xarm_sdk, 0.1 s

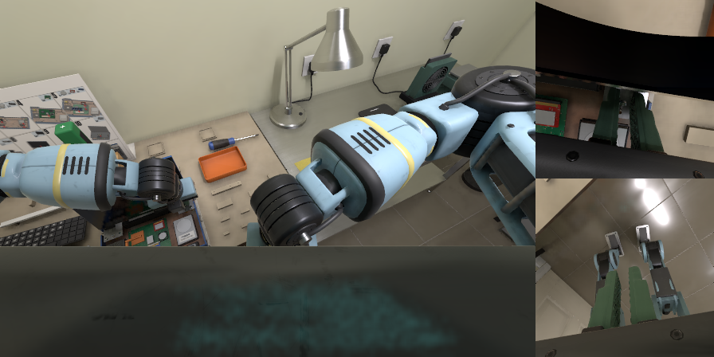R 227 -22 972, 1 0 -100, 0 -100 0, 11. L 414 255 863, 27 12 -96, 38 -93 -1, 13. Base. Head 0 54. Camera 105 0 1418, 58 0 -81, 0 -100 0
right.set_servo_cartesian([226.6, -22.3, 972.1, -179.9, -0.3, 0.0])
right.set_gripper_position(83)
left.set_servo_cartesian([414.0, 255.2, 863.5, -179.2, -17.2, 22.0])
left.set_gripper_position(97)
base.move(0.0, 0.0, 0.0)
head.move(-0.1, 54.4)

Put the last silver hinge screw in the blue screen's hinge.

right.set_servo_cartesian([227.2, -22.2, 971.7, -179.9, -0.3, -0.1])
left.set_servo_cartesian([414.1, 256.2, 857.5, -179.2, -16.9, 21.9])
base.move(0.2, -0.1, 0.0)
